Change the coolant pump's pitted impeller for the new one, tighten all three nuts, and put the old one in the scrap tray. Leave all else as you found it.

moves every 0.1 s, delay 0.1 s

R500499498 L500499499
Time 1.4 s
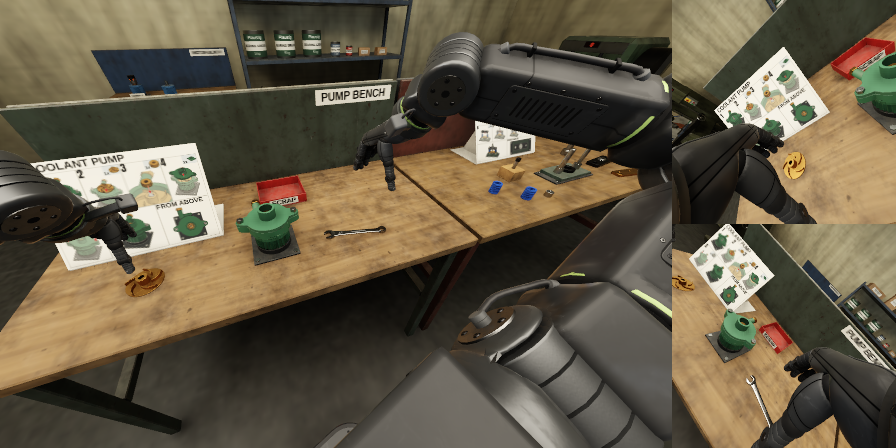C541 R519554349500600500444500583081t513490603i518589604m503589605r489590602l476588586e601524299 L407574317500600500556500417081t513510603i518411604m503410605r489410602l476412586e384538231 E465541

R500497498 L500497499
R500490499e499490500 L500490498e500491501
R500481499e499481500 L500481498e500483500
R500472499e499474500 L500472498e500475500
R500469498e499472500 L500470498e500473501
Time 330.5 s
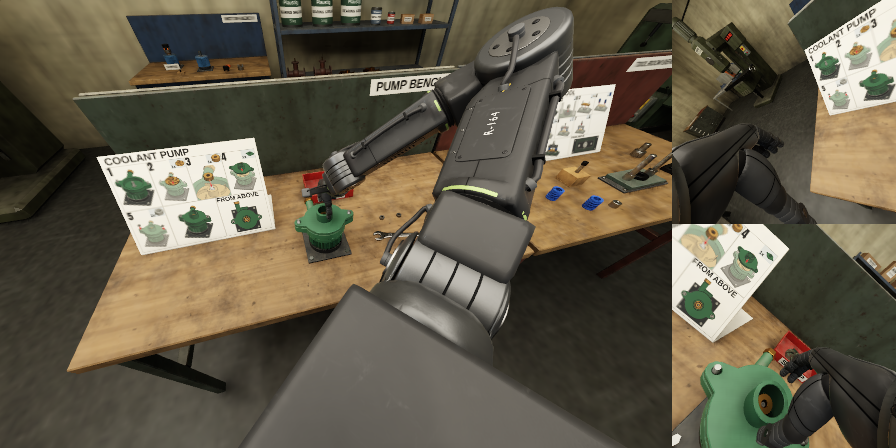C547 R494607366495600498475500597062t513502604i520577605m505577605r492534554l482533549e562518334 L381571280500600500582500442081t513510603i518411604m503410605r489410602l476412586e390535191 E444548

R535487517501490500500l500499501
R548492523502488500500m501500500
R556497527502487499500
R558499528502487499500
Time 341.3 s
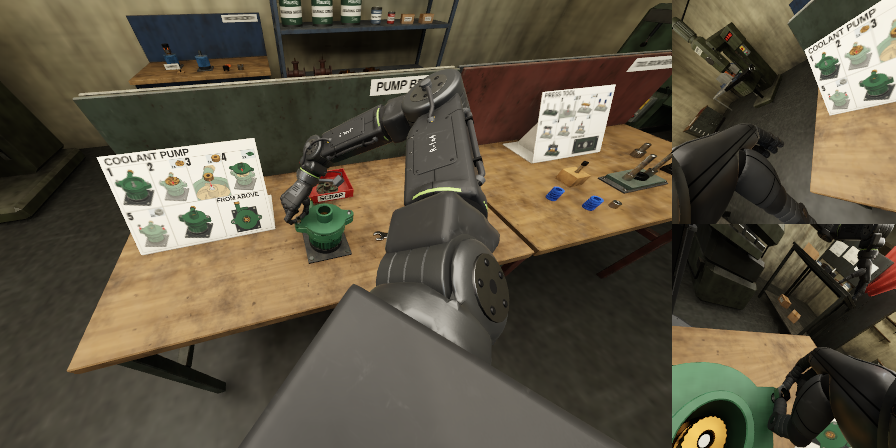C547 R473616360492600495431491428006t514526589i515551592m506538553r491536547l482535542e544537348 L381571280500600500582500442081t513510603i518411604m503410605r489410602l476412586e391535191 E444548

hold
hold
R502500499499520497500i502491497
R502500498498540494500t501507498i502491496
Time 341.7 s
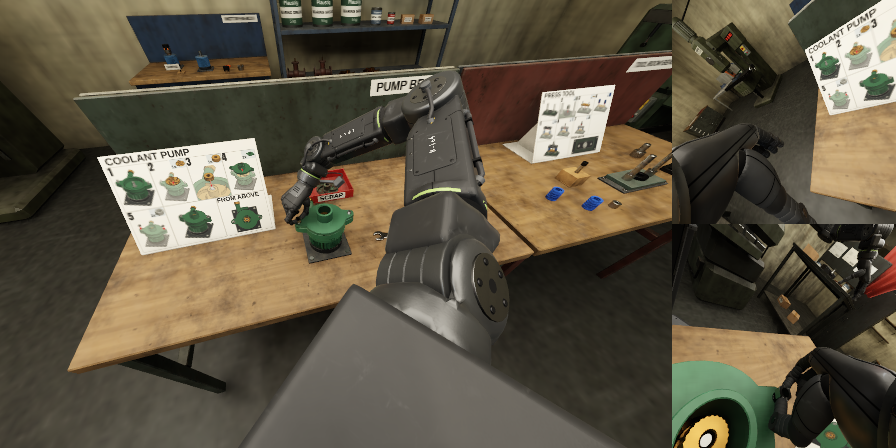C547 R473617360491599494431490428005t514527589i515551592m506538553r491536547l482535542e544537348 L381572280500600500582500442081t513510603i518411604m503410605r489410602l476412586e391535191 E444548

R502499498497555495500
R502499498496560497500
R502499498495561500500
R502499498495562501500
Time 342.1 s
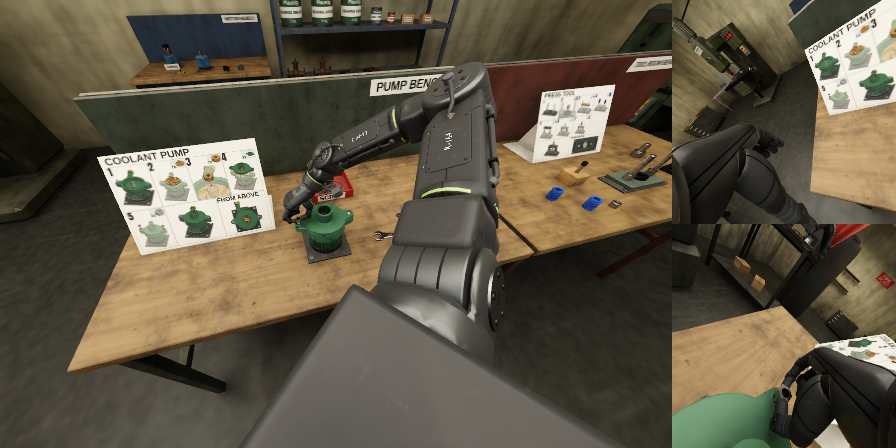C547 R473617360495600495404494473005t513527589i516551592m506538553r491536547l482535542e552532345 L381571280500600500582500442081t513510603i518411604m503410605r489410602l476412586e390535191 E444548

R503499498496562501500
R503499498497562501500
R504500498497562502500
R504500497497562502500
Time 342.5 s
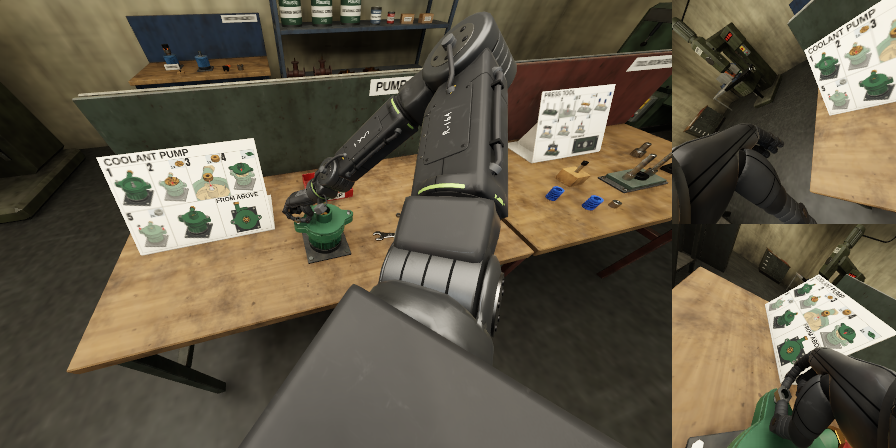C547 R473617360489599495414493551006t512526590i516550592m506538553r491536547l482535542e542516341 L381571280500600500582500442081t513510603i518411604m503410605r489410602l476412586e390535191 E444548

R504500497498562503500
R503500496498562503500e469508508
R503500496499562503500t503509496e475520513
R503499495499559503500e471521512
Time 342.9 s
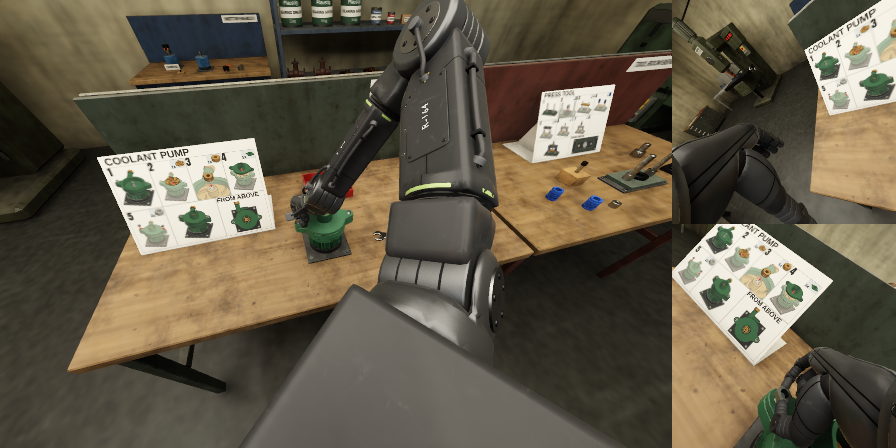C547 R474617361484599501461493592006t512526590i516550592m506538553r491536547l482535542e535515342 L381571280500600500582500442081t513510603i518411604m503410605r489410602l476412586e390535191 E444548

R503499495500543501500e475515508
R502499496500524500500t502506497i500494497e481507503
Rt500502499i500498499
R502499497500502500500t499499500i501500500
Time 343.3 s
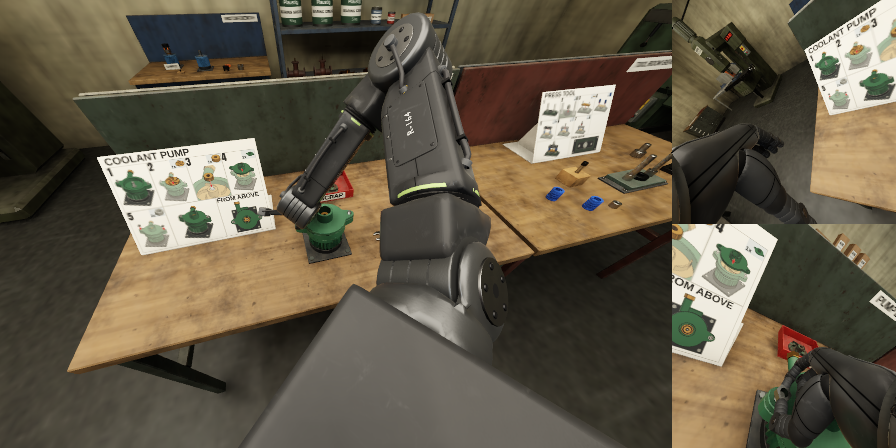C548 R475617360484598509514493599005t514527589i516551592m506538553r491536547l482535542e528520345 L381572280500600500582500442081t513510603i518411604m503410605r489410602l476412586e391535191 E444548

R502499498500499500500t499498500i501500500
R501499498500494500500t499497500i500501499
R500500499500477498500t499497500i499501499
R500500500501457496500t500495500i499506499m500500501r500499501l500499501e529493495
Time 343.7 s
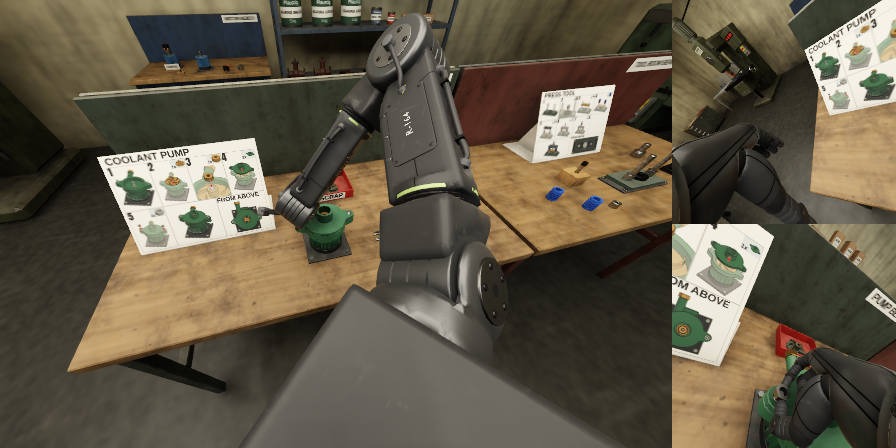C547 R475617360484598509512493599009t513524590i516553592m506538553r491536547l482535542e529520345 L381572280500600500582500442081t513510603i518411604m503410605r489410602l476412586e391535191 E444548

R500499500502442494500t501497501i499506500m500499504r500498503l501498502
R500499500503435493500m500498506r500499505l500499503e532488490
R500499499504433493500i499501500m500499506l501498504
R499499499505433494500t501500500m500500505r500500503l500499505
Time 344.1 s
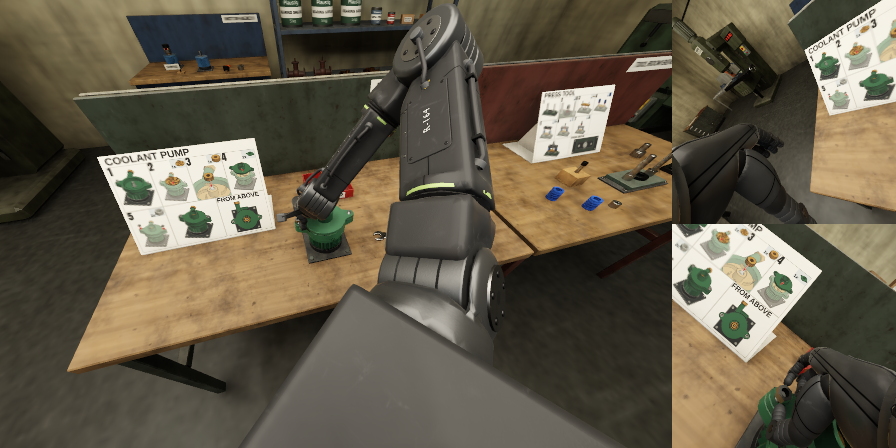C547 R474617360487599502458493590015t513520590i515559592m506537557r491534550l482534544e538518343 L381571280500600500582500442081t513510603i518411604m503410605r489410602l476412586e390535191 E444548

R500499499506433495500
R500499500507433497500m500500502r500500502
R501499500508433498500
R501499500508433500500r500500502l501500501e517536509
